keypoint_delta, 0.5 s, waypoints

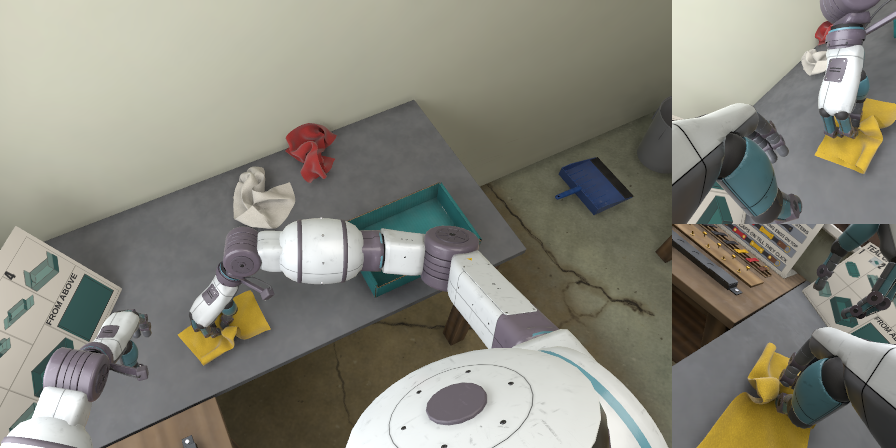R -322 1245 476, 0 100 0, -84 0 -55, 0, tips 22 52 151, 30 71 153, 6 70 153. L -464 1133 380, 0 100 0, 11 0 -99, 59, tips 21 -18 153, 30 -97 155, 6 -98 155. Base. Camera 2007, -3 85 52, 100 4 0

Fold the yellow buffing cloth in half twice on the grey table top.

R500440501500500498500500498t502517493i500486495m500495498 L500500500500499496499499505t500500500i500500500m500500500 B500500500
